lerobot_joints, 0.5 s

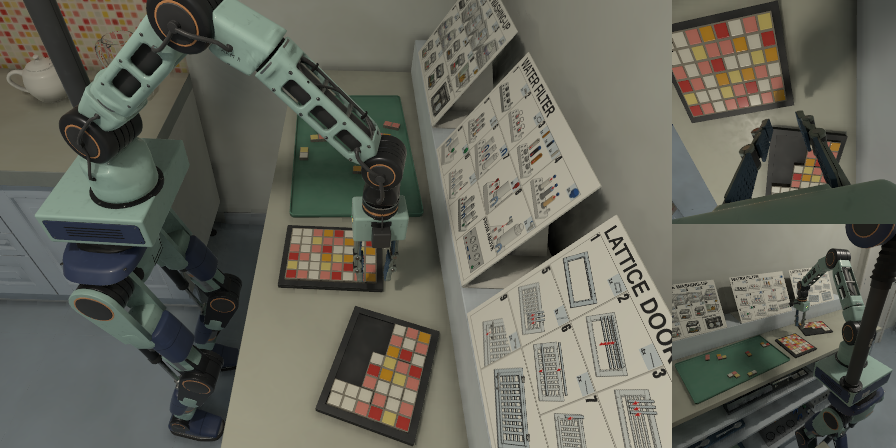R joints 17 40 6 92 -6 47 76, 559 -118 89, 1 0 -100, 99 10 1, 43. Torso joints 404. Base. Camera 515 -697 835, -4 69 -73, 100 7 1
{"j1.pos": 16.9, "j2.pos": 40.4, "j3.pos": 6.1, "j4.pos": 92.4, "j5.pos": -5.6, "j6.pos": 46.9, "j7.pos": 75.5, "grip.pos": 31, "t1.pos": 404.0, "forward.pos": 0.0, "left.pos": 0.0, "turn_left.pos": 0.0}

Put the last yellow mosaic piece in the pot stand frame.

{"j1.pos": 12.1, "j2.pos": 34.1, "j3.pos": 12.4, "j4.pos": 104.1, "j5.pos": -9.9, "j6.pos": 43.2, "j7.pos": 71.0, "grip.pos": 34, "t1.pos": 403.1, "forward.pos": -0.1, "left.pos": -0.2, "turn_left.pos": 0.0}
